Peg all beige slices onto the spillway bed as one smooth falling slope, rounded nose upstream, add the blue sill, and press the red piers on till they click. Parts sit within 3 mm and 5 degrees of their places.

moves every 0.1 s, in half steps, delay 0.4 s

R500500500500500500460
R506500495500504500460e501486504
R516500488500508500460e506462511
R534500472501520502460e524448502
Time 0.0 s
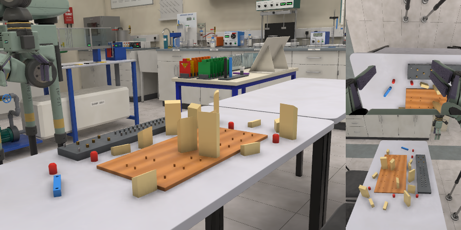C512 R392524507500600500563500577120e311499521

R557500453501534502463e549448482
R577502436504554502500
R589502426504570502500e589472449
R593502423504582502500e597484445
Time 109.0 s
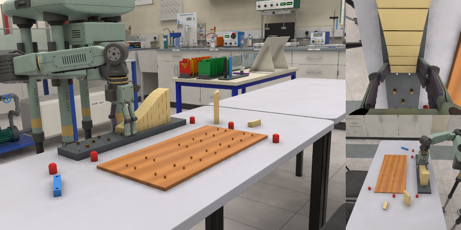C512 R455567532500600501576500435066e366516545

R500474500500500500506
R500450500
R504428502500494500500e507456499
R517408509500478500500e517420499
R534400522500462500496e537416486
R558408536500448500500e561436461
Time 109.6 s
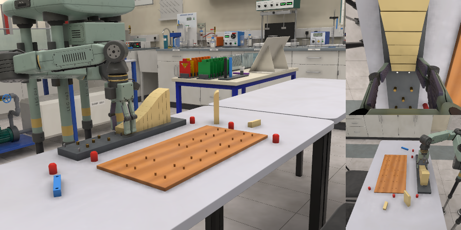C512 R455565532500600501576500435066e366515545

R579422547501438502500e584454438
R591442556501430502500e603464431
R596454559500424500500e614472432
R599464563502420499500e624478437
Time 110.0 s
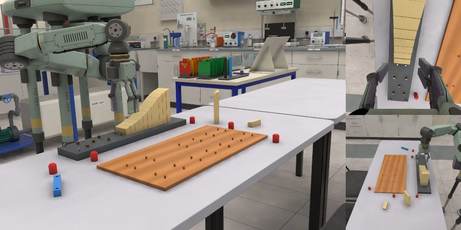C512 R459547534500600500585500447071e370501545

R602472563502418499500
R602480563500418500500
R600486561500418500500
R602492563502418499500
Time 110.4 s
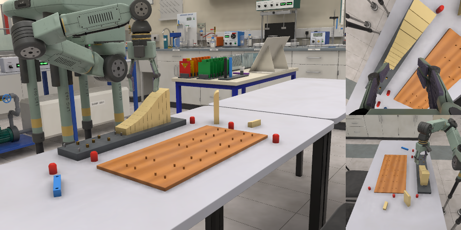C512 R477533545500600500600500493068e390493531

R603496565500420497500e641502490
R605502563500422497500e638504502
R606506565500426497500e638508512
R605518563500434497500e630514521
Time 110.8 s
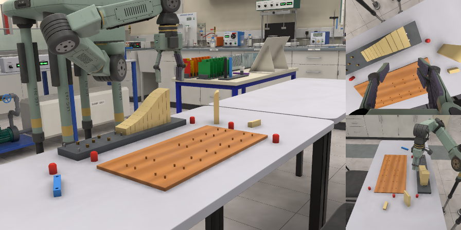C512 R498528558499600500586501550068e420490521

R596526559500442497500
R579536550500454497500
R556542533500470497500
R531542517500484497500
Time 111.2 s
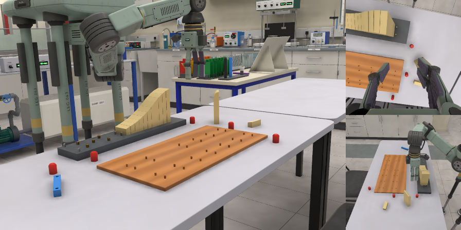C512 R520528571499600500546500589068e450491520

R511532504
R500518500
hold
R499500498500500500500
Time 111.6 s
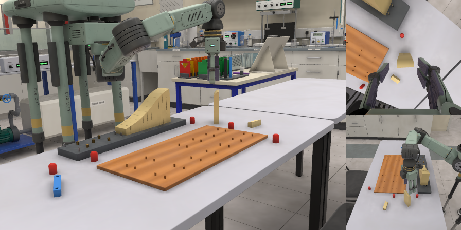C512 R537535581499600500514500599068e470495525

hold
hold
hold
R502506499
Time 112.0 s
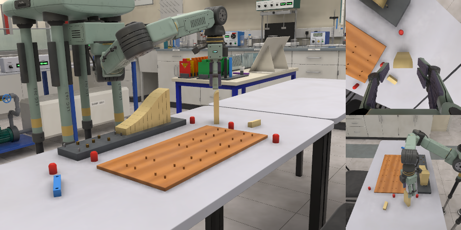C512 R538539582500600500511500599068e471497524

R502514499500498500500
R500530497
R499540498500498500500
R500536500
R500524500500500500471
R500514500
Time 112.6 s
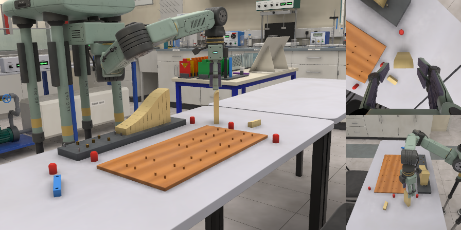C512 R538540582500600500511500599068e471498524

R500506500
R500502500
hold
hold
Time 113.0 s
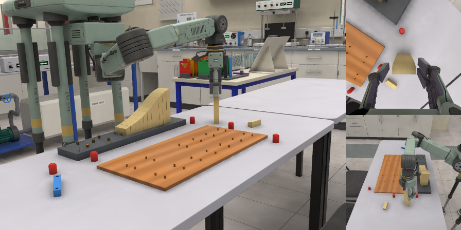C512 R538547581500600500510500600068e471501523

hold
hold
R500488500
R499474498500504500500
